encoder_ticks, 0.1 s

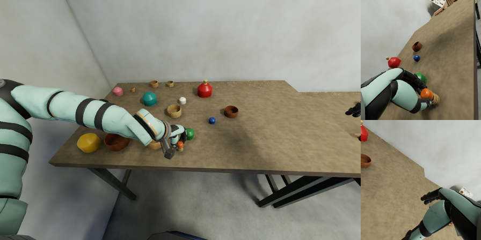R joints 121 104 -89 124 -128 95 -140, 478 -355 200, 0 1 -100, 93 -38 0, 81, tips 13 -10 103, 18 89 104, 3 89 105. L joints 102 69 -90 135 70 -67 97, 451 93 45, 1 -5 -100, -89 45 -3, 17, tips 13 -24 104, 20 -55 105, 6 -53 105. Torso joints 173. Base. Head 12 32. Camera 194 18 432, 69 18 -70, 20 -98 -5
3421,3234,1037,3456,592,3130,453,81,13,-10,103,18,89,104,3,89,105,3212,2833,1027,3587,2847,1285,3148,17,13,-24,104,20,-55,105,6,-53,105,173,0,0,2048,2185,2415

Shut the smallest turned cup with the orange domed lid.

3421,3234,1038,3457,592,3130,453,81,13,-10,103,18,89,104,3,89,105,3203,2830,1025,3587,2835,1286,3152,2,13,-32,102,19,-50,104,6,-50,105,173,0,0,2048,2186,2416
